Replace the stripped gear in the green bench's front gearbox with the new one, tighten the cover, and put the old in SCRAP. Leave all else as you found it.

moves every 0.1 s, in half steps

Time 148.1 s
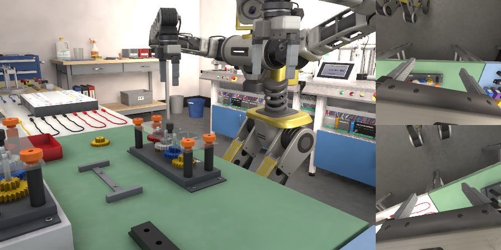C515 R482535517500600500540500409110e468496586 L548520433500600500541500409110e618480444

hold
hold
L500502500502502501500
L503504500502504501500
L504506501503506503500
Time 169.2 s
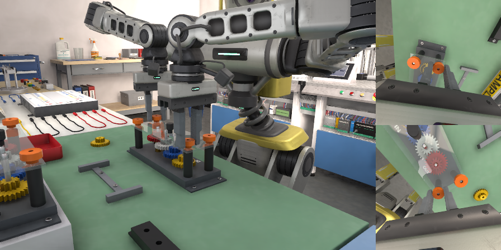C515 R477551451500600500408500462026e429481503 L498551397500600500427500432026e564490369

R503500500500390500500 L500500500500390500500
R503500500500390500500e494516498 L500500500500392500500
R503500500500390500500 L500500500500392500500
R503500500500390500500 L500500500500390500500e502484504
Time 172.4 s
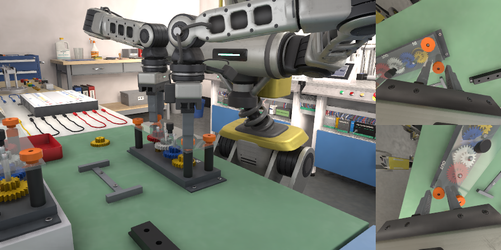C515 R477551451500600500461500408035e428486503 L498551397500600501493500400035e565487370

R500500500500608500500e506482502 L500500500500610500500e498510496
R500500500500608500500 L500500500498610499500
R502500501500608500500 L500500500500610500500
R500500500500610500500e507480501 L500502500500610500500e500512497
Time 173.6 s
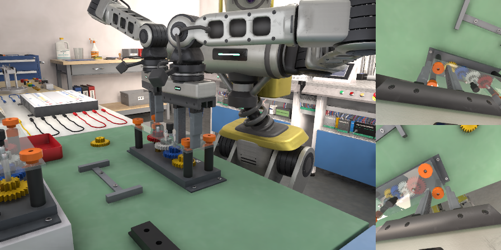C515 R477551451500600500471500596035e433474504 L498551397500600500444500583035e564494368

R500500500500602500500 L500500500499602502500
R498500499500564500500 L500500500499564502500
R500500500500524500500
hold
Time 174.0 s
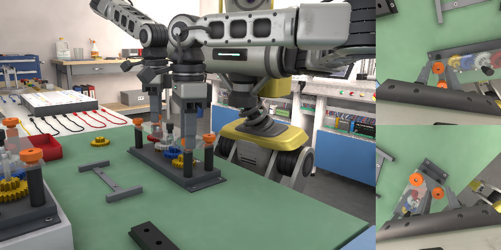C515 R477551451500600500510500600035e435470504 L498551397500600500479500598035e564496368

R500500500500498500465 L500500500500500500465
R500500500
hold
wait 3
R500500500502456501500 L500500500501454498500
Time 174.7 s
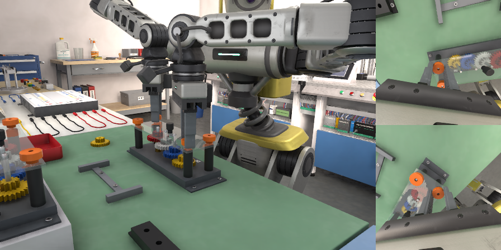C515 R477551451500600500509500600026e435470504 L498551397500600500479500598026e564496368

R500500500502410501500 L500500500501408498500e502488501
R500500500500392500500 L500500500502392501500
R500500500500392500500 L500500500502390501500
R500500500500392500500e490520499 L500500500502390501500e500488503
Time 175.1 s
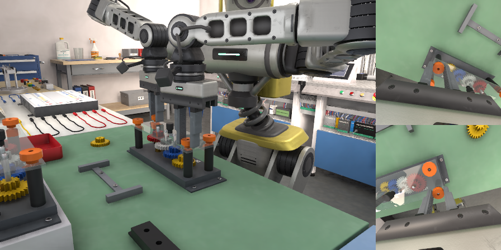C515 R477551451500600500440500580026e432475503 L498551397500600500419500558026e564494368

R500500500500390500500 L500500500502390501500
R500500500500390500500 L500500500502390501500
R500500500500392500500 L500500500502390501500e503488503
R500500500500392500500 L500500500502390501500
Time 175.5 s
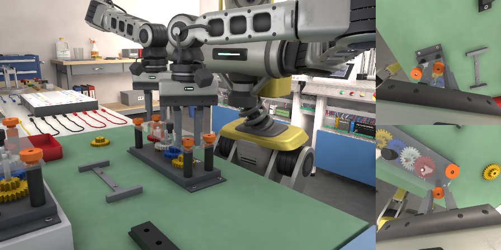C515 R477551451500600500401500511026e430480503 L498551397500600500402500480026e564491369

R501500498500390500500e495514496 L500500500502390501500
R501500498500390500500 L500500500502390501500
R503500500500392500500 L500500500500390500500e499486504
R503500500500392500500 L500500500500390500500
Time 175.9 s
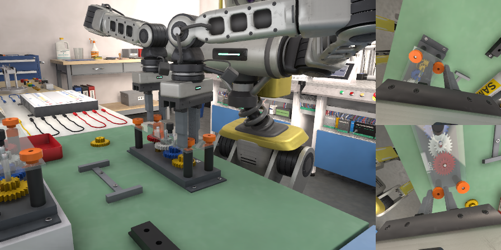C515 R477551451500600500423500436026e429484503 L498551397500600500448500415026e564489370

R503500500500390500500e497514497 L500500500500390500500e500484503
R503500500500390500500 L500500500500390500500
R503500500500390500500 L500500500500390500500
R503500500500392500500e496514499 L500500500502390501500e500482506
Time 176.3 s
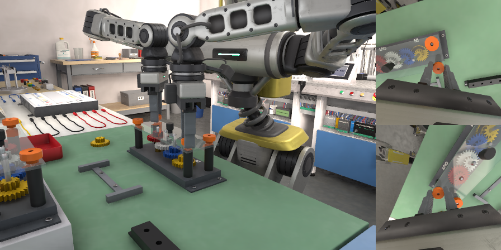C515 R477551451500600500495500400026e427487503 L498551397500600500527500404026e564486370

R503500500500392500500 L500500500502390501500
R503500500500390500500 L500500500500390500500
R502500501500390500500e497512500 L500500500500390500500e498484506
R502500501500390500500 L500500500502390501500
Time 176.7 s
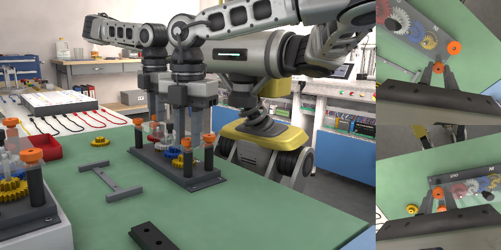C515 R477551451500600500561500421026e427490502 L498551397500600500584500446026e564482372

R502500501500390500500 L500500500502390501500
R502500501501392498500e498512499 L500500500500390500500e498480509
R502500501500392500500 L500500500500390500500
R502500501500390500500 L500500500500390500500
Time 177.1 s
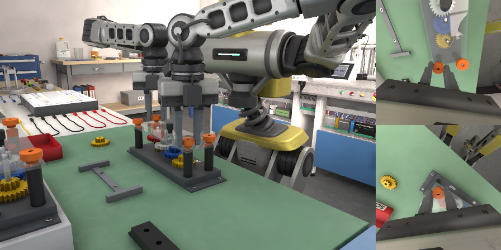C515 R477551451500600500599500490026e426493502 L498551397500600500597500525026e564478373

R502500501500398500515 L500500500500398500515e498478512
R502500501500436500509 L500500500500436500509
L500500500500476500500
hold
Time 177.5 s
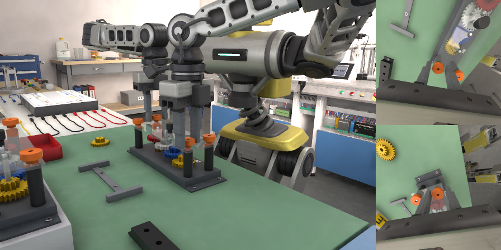C515 R477551451500600500588500547035e426496502 L498551397500600500567500575035e564475375

R500500500500508500500 L500500500500508500500
R500500500500542500500e503488500 L500500500500544500500
R500500500500580500500 L500500500500582500500
R500500500500600500500 L500500500499598502500
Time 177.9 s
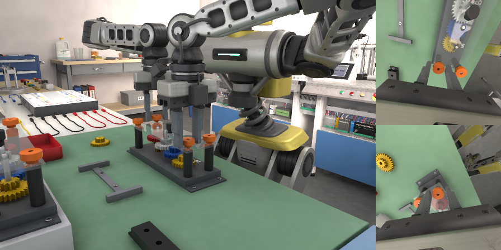C515 R477551451500600500596500528035e426494502 L498551397500600500581500559035e564477374

R500500500500604500500e502486501 L500502500500602500500e502518491
R500500500500604500500 L500500500500602500500
R500500500500602500500 L500500500500602500500
R500500500500602500500e503484503 L500500500500602500500e501514496
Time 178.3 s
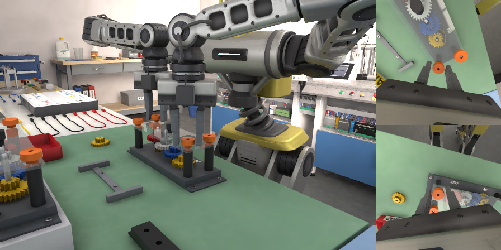C515 R477551451500600500583500445035e426491502 L498551397500600501597500477035e564481372

R500500500500604500500 L500500500500602500500
R500500500500604500500 L500500500500602500500
R500500500500602500500e503486503 L500500500498602499500e498514493
R500500500500602500500 L498500499499602502500
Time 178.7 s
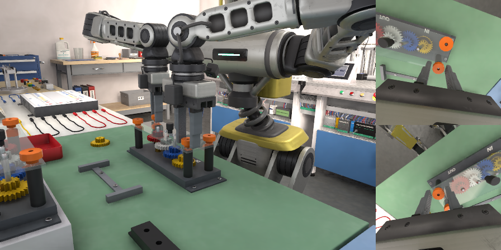C515 R477551451500600500521500402035e427488502 L498551397500600501555500416035e564485371

R500498500498604499500 L500500500499602502500e500510497
R500500500498604499500 L501500498500602500500
R500500500500602500500e506480502 L500500500498604499500
R500500500500602500500 L500500500500602500500
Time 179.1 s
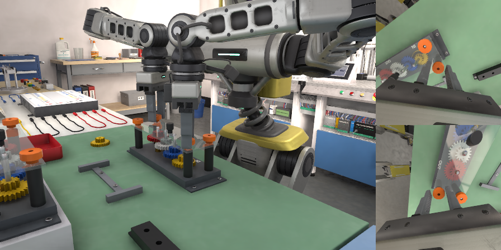C515 R477551451500600500455500411035e428485503 L498551397500600501491501400035e565487370

R500500500500604500500 L502500501500602500500e500510497
R500500500500604500500 L500500500500602500500
R500500500500602500500 L500500500497602500500
R500500500500602500500e507480501 L500500500499602502500e501510498
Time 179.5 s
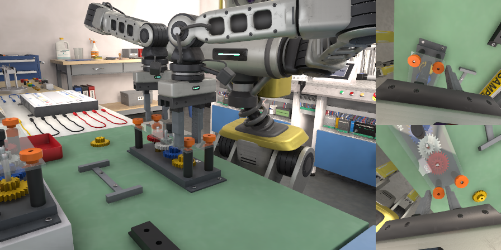C515 R477551451500600500405500467035e429482503 L498551397500600501424500435035e565490369

R500500500500602500500 L500500500500602500500
R500500500500602500500 L500500500500602500500
R500500500500604500500e510478501 L498502499500602500500e498508499
R500500500500604500500 L500500500500602500500
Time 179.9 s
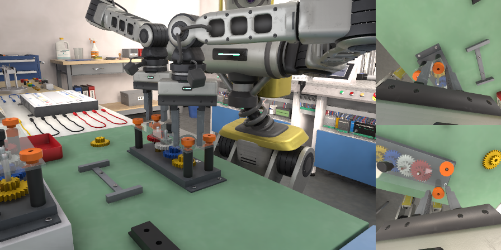C515 R477551451500600500414500551035e431477503 L498551397500600501401500515035e565492369

R500498500500602500500 L500500500499604502500
R500500500500602500500 L500500500499604502500e498510499
R500500500500604500500e514474499 L500500500498602499500
R500500500500604500500 L500500500498602499500
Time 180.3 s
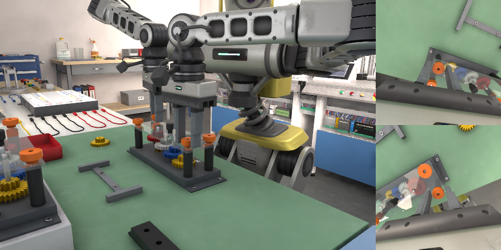C515 R477551451500600500464500593035e433473503 L498551397500600501432499574035e564494368

R500500500500596500500 L500500500500594500500
R500500500500560500500 L500500500500560500500
hold
hold
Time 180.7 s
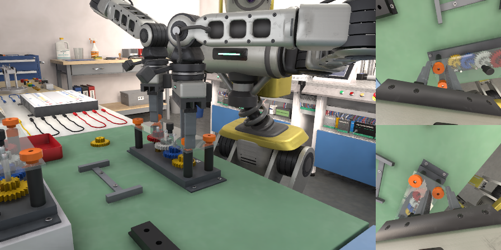C515 R477551451500600500520500598035e435470503 L498551397500600500481500598035e564496368

R500500500500500500465 L500500500500500500465
hold
L500500500
hold
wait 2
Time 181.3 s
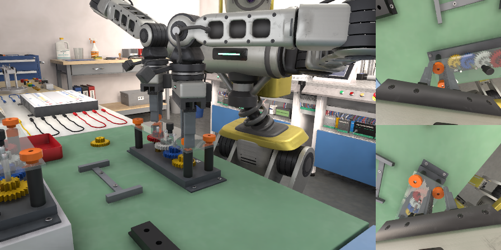C515 R477551451500600500520500598026e435470503 L498551397500600500481500598026e564496368

R500500500500456500500 L500500500500458500500e502490501
R500500500500414500500 L500500500500414500500
R500500500500398500500 L500500500500398500500
R500500500500398500500e490518499 L500500500502398501500e503490503
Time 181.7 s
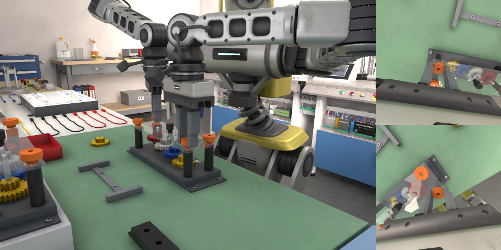C515 R477551451500600500470500595026e433473503 L498551397500600500436500577026e564495368

R500500500500398500500 L500500500502398501500
R500500500500396500500 L500500500502398501500
R500500500500396500500 L500500500502398501500e503488503
R500500500500396500500 L500500500502398501500
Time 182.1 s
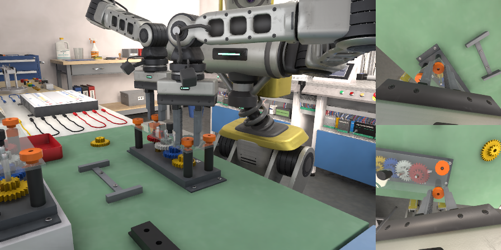C515 R477551451500600500412500547026e431478503 L498551397500600500401500512026e564492369

R501500498500398500500e494514498 L499500502502396501500
R501500498500398500500 L499500502500396500500
R501500498500396500500 L499500502500398500500e500488503
R501500498500396500500 L499500502502398501500
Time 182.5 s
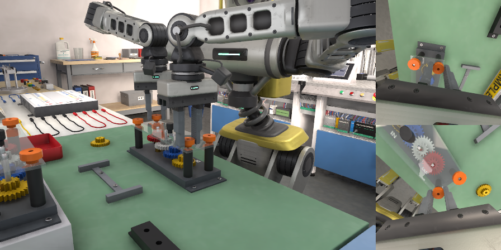C515 R477551451500600500404500472026e429482503 L498551397500600500421501439026e564490369

R501500498500396500500 L499500502502398501500
R503500500500396500500e497512497 L499500502500398500500e500486503
R503500500500396500500 L497500500500398500500
R503500500500396500500 L497500500500398503500
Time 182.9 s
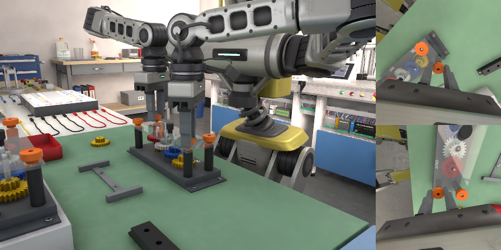C515 R477551451500600500451500413026e428485503 L498551397501600500485501401026e564487370

R503500500500396500500e497512497 L498500499500398503500e502484504
R503500500498398499500 L498500499500398500500
R503500500500398500500 L498500499500396500500
R503500500500396500500 L498500499500396500500e502484504
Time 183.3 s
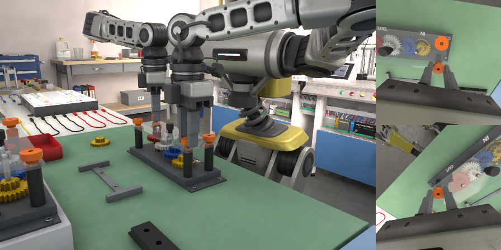C515 R477551451500600500515500401026e427489502 L498551397500600500549500413026e564485371

R503500500498396499500 L498500499500398500500
R503500500500396500500e496512499 L498500499499398502500
R502500501501396498500 L498500499499398502500
R502500501501396498500e497510500 L498500499500398500500e499482507
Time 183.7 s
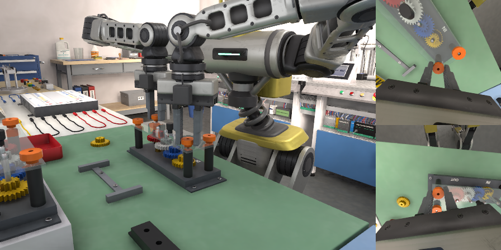C515 R477551451500600500580500440026e426492502 L498551397500600500596500472026e564481372

R502500501500396500500 L498500499500398500500
R502500501501396498500 L500500497500396500500
R502500501501398498500e498510499 L501500498500396500500e499478510
R502500501500404500515 L501500498500404500515
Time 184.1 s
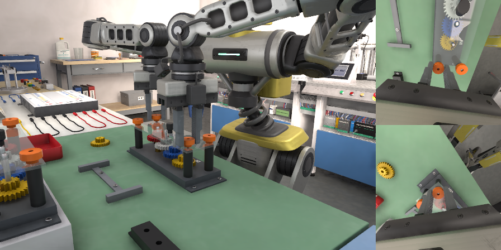C515 R477551451500600500597500523026e426494502 L498551397500600501584500555026e564477374

R502500501500440500509 L501500498500440500509
R502500501501478498500
hold
R500500500500506500500 L499500502500508500500
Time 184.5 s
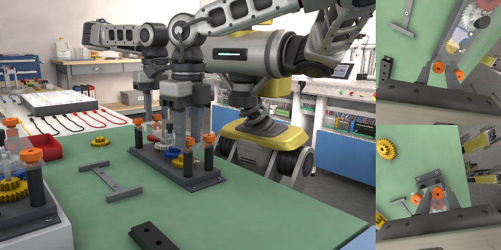C515 R477551451500600500588500548035e426495502 L498551397500600501566500575035e564476375

R500500500500542500500 L499500502500546500500
R500500500500578500500 L500500500500588500500e504514493
R498500499500596500500e503484503 L501502498500606500500
R500500500500600500500 L500500500499610502500
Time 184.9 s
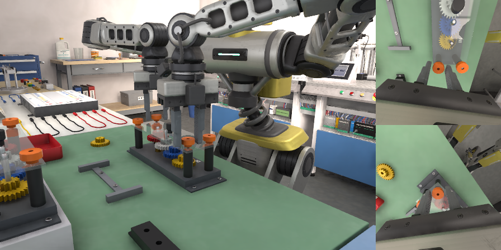C515 R477551451500600500600500502035e426493502 L498551397500600501595500530035e564478373

R500500500500600500500 L500500500500610500500
R500500500500598500500 L500500500500610500500e501518493
R500500500500598500500 L500500500500610500500
R500500500500598500500e504482501 L500500500500610500500
